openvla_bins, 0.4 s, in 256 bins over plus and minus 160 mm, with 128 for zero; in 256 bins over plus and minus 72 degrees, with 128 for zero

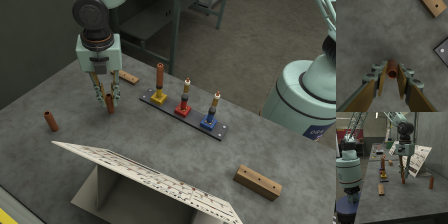R -212 -45 842, -6 64 76, 99 -7 14, 24. Base. Camera 699, 6 -64 -76

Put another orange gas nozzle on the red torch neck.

129 116 113 128 128 128 1 128 128 128
